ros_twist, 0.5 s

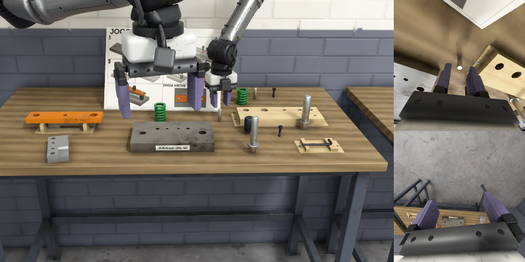R 602 -155 389, 0 0 -100, 0 -100 0, 94. L -80 225 74, 0 0 -100, 0 100 0, 34. Base. Camera 1181 -300 636, -85 30 -44, 32 95 2

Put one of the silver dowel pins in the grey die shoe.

right_twist: {linear: {x: 0.000, y: 0.000, z: 0.000}, angular: {x: 0.00, y: 0.00, z: 0.00}}
right_gripper: {position: 0.094}
left_twist: {linear: {x: 0.001, y: 0.001, z: -0.052}, angular: {x: 0.00, y: 0.00, z: 0.00}}
left_gripper: {position: 0.034}
cmd_vel: {linear: {x: 0.000, y: 0.000}, angular: {z: 0.000}}
